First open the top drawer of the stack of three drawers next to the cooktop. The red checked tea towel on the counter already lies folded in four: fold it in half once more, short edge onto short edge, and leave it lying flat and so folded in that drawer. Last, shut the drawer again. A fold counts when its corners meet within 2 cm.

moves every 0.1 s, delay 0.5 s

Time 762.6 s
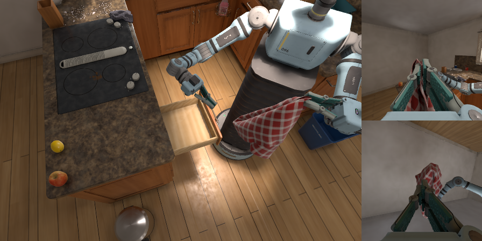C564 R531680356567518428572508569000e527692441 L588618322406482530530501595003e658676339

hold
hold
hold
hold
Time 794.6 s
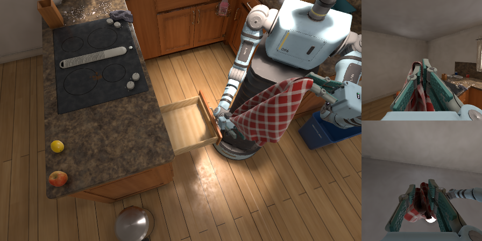C564 R561702331517439423598505517030e578719428 L581604327408474529530501595003e650669340

R497487500493506501500 L493499504
R500487498494505502500 L493499504
R501487497494505502500 L493500504
R501487498494505501500 L492500504
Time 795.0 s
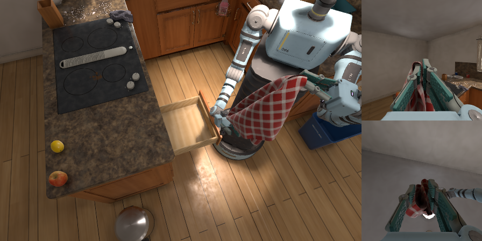C564 R555699334515435425599509512030e574719428 L577603328408474529530501595003e647669342

R500487498494504501500 L492500505
R501488497495504502500 L493500505
R501493498 L496500503
hold
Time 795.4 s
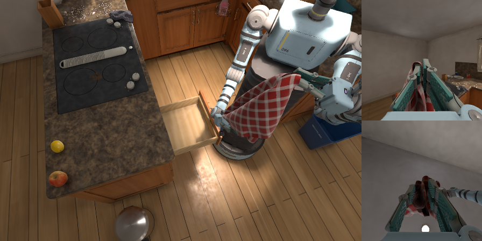C564 R554694334511429431599512503030e574718426 L574603330408474529530501595003e644668343

hold
hold
hold
hold
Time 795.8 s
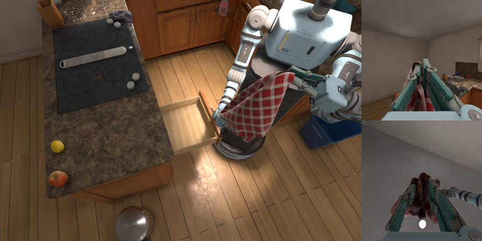C564 R554689332508424436599515495030e575716422 L571604332408474529530501595003e641668345

hold
hold
hold
hold
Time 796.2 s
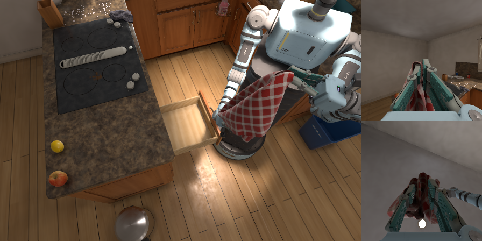C564 R554689332508424436599515495030e575716422 L571603332408474529530501595003e641668345

hold
hold
hold
hold
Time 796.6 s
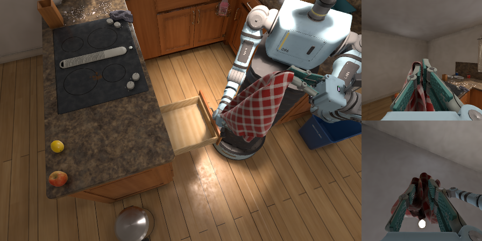C564 R554689332508424436599515495030e575716422 L571603332408474529530501595003e641668345

R499494499498501500494
R499489497497501500500
R500487496497500500500
R500487496497500500500
R499486496497501500500
